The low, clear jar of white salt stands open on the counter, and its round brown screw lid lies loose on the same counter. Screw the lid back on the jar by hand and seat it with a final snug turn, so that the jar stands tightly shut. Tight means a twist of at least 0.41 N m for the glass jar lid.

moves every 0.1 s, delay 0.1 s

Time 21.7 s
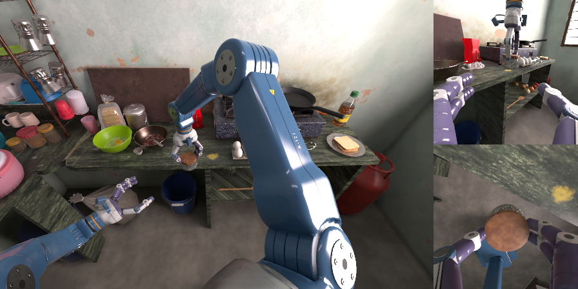C542 R473640385498600499585502553058t500463645i512538646m488539646e521530335 L430645347566499575575499434100t500559645i512442647m488442646e422583255

R550508533500493498500
R544512528500495498500
R538516523501496499500
R530518517501497499500
R523517512501498499500
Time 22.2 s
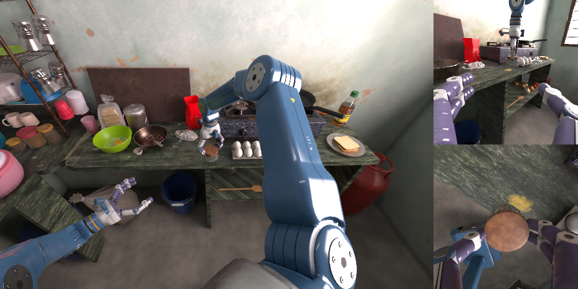C542 R495647402499600498578502563058t500463645i512538646m488539646e535541344 L429645347566500575575499434100t500559645i512442647m488442646e422583255

R515513506
R508509500
R505506498
R504503497
R505501497
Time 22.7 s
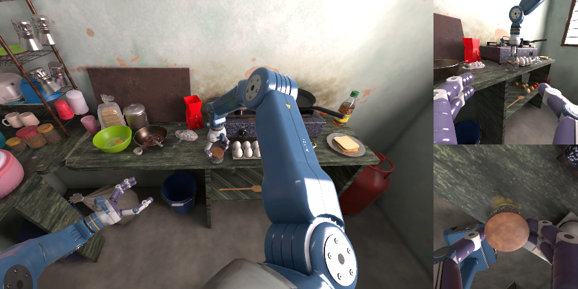C542 R501655407499600499576501565058t500462645i512538646m488539646e536547346 L429645347566500575575499434100t500559645i512442647m488442646e422583255

hold
hold
hold
hold
L503497499
hold
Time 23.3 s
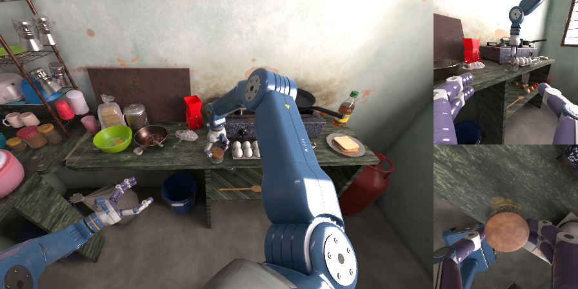C542 R501655407500600499576501565058t500462645i512538646m488539646e535547347 L429645347566499575575499434100t500559645i512442647m488442646e422583256

L504498498
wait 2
Rt500522495i500483497m500482497
Rt500507499i500494499m500494499
R505499498t500499500i500501500m500501500
R505497497t500497500i500503500m500503500
R505491497t500496500i500505500m500505500 L503497498
R505483497t500487500i500513500m500513500
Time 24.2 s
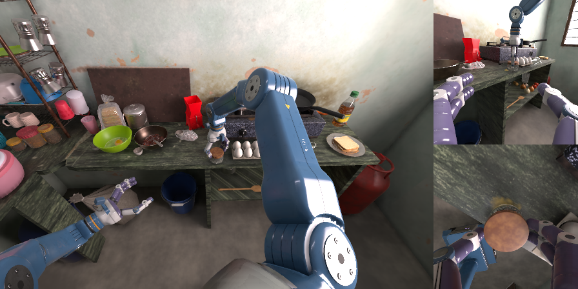C542 R501655407500600499576501565063t500459645i512539646m488540646e536547347 L429645347566500575575499434100t500559645i512442647m488442646e422583255

R506473494t500487500i500511500m500510500
R507466489t500493500i500507500m500506500
R510464480
R512466473499500499500
R512472475
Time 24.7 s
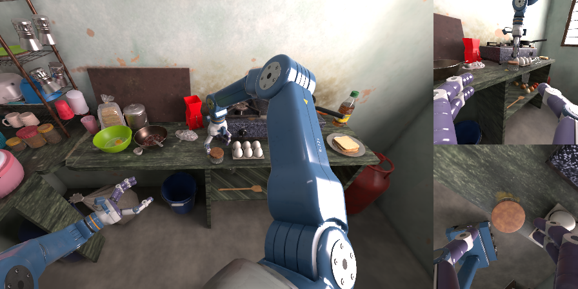C542 R502641403499600499576501565086t500448645i512551646m488551646e544539343 L429645347566499575575499434100t500559645i512442647m488442646e422583255

R510479480
R508489488
hold
hold
hold
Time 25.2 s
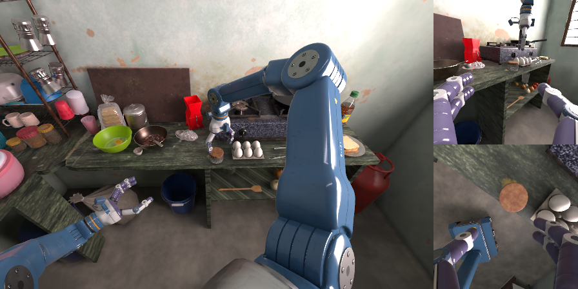C542 R504633396500600499576501565085t500448645i512551646m488551646e554534339 L429645347566500575575499434100t500559645i512442647m488442646e422583255

hold
hold
hold
hold
hold
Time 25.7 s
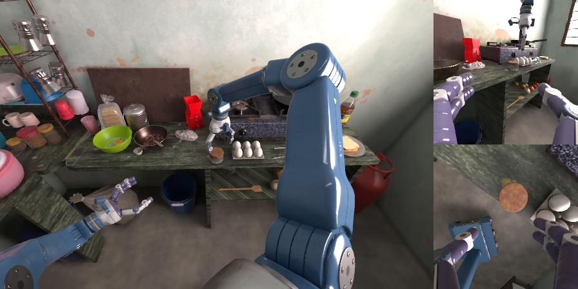C542 R504633396500600499576501565085t500448645i512551646m488551646e554534339 L429645347566500575575499434100t500559645i512442647m488442646e422583255

hold
hold
hold
hold
hold
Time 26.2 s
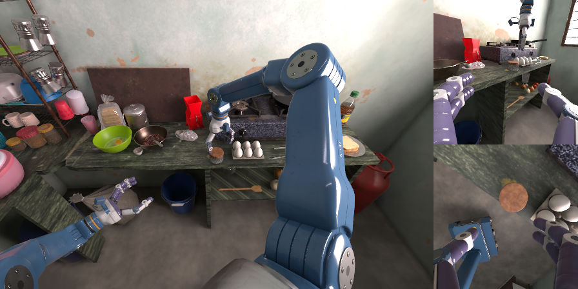C542 R504633396500600499576501565085t500448645i512551646m488551646e554534339 L429645347566500575575499434100t500559645i512442647m488442646e422583255

done
